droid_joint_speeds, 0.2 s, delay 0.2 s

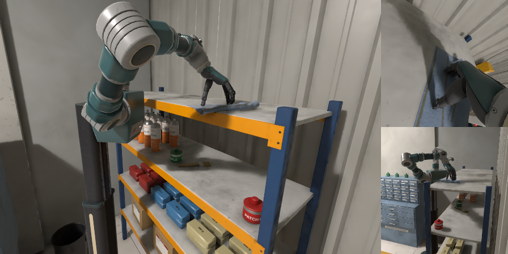R joints 137 38 -99 115 96 -79 64, 458 -30 1415, 3 -5 -100, 98 22 2, 90, tips 15 -6 125, 21 98 126, 4 99 125, -12 97 121, -28 98 105. Torso joints 874. Camera 427 -751 1490, -9 97 -24, 99 10 3

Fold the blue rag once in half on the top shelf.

[0.09, -0.08, -0.11, -0.05, -0.01, -0.32, 0.54, 0.14, 0.000, -0.020, -0.006, 0.000, 0.007, -0.005, 0.000, 0.000, 0.000, 0.000, 0.000, 0.000, 0.000, 0.000, 0.000, 0.000]
